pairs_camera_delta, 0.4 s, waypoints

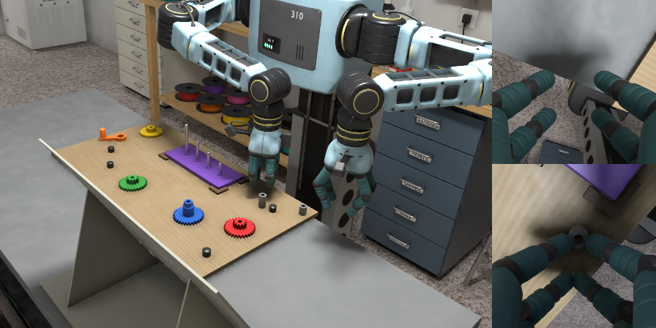R 38 36 1110, -4 87 49, 22 -46 86, 10, tips 19 -9 132, 19 17 132, -19 6 131, -19 -7 131. L 185 74 956, -4 87 48, -91 -23 34, 31, tips 19 24 131, 19 -23 131, -19 -24 131, -19 23 131. Base. Camera 608, 4 -87 -49

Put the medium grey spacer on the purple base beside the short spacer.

R: position x=-55 y=-60 z=+14 rotation rx=+0.5 ry=-10.6 rz=-5.9 grip=-10 thumb thumb_x=+0 thumb_y=+5 thumb_z=-2 index index_x=+0 index_y=-8 index_z=-2 middle middle_x=+0 middle_y=-4 middle_z=-2 ring ring_x=+0 ring_y=+4 ring_z=-2 | L: position x=-56 y=-11 z=+65 rotation rx=+0.2 ry=+0.0 rz=+0.2 grip=+1 thumb thumb_x=+0 thumb_y=+0 thumb_z=+0 index index_x=+0 index_y=-1 index_z=+0 middle middle_x=+0 middle_y=-1 middle_z=+0 ring ring_x=+0 ring_y=+1 ring_z=+0 | base forward=+0 left=+0 turn_left=+0.0
